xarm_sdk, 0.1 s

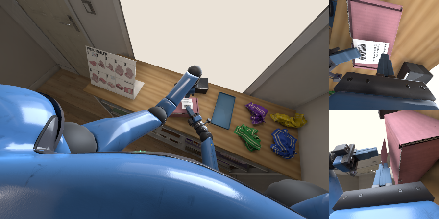R 511 -45 95, 79 61 -4, -5 -1 -100, 0. L 593 -24 120, 0 1 -100, 98 20 0, 0. Camera 93 15 820, 45 11 -88, 24 -97 0
right.set_servo_cartesian([510.9, -45.5, 94.7, -92.6, 1.3, -52.4])
right.set_gripper_position(3)
left.set_servo_cartesian([593.5, -24.3, 119.8, -179.8, -0.5, 101.3])
left.set_gripper_position(0)

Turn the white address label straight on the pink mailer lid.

right.set_servo_cartesian([510.2, -45.2, 90.2, -92.6, 1.4, -52.5])
right.set_gripper_position(0)
left.set_servo_cartesian([591.6, -23.8, 106.5, -179.9, -0.4, 101.7])
